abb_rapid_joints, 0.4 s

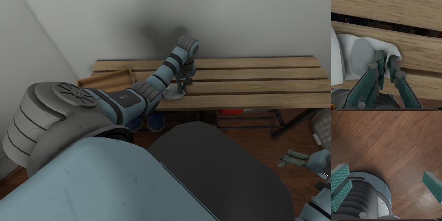R joints 32 0 83 0 -114 0, 454 -212 490, 0 0 -100, 0 -100 0, 120. L joints 36 16 69 13 -105 48, 471 324 474, 0 0 -100, 81 -59 0, 8. Torso joints 13. Camera 80 46 1079, 36 35 -86, 69 -72 -1
T_ROB_R: MoveAbsJ [31.8,0.0,83.2,-0.1,-114.5,0.0], vmax, fine, tool0;
T_ROB_R: g_MoveTo 120.0;
T_ROB_L: MoveAbsJ [36.0,15.8,68.7,13.0,-104.7,48.2], vmax, fine, tool0;
T_ROB_L: g_MoveTo 7.9;
Set_torso [13.1];

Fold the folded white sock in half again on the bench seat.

T_ROB_R: MoveAbsJ [32.0,-0.1,83.0,-0.2,-114.4,0.0], vmax, fine, tool0;
T_ROB_L: MoveAbsJ [33.4,16.2,72.5,14.2,-103.7,49.1], vmax, fine, tool0;
T_ROB_L: g_MoveTo 6.9;
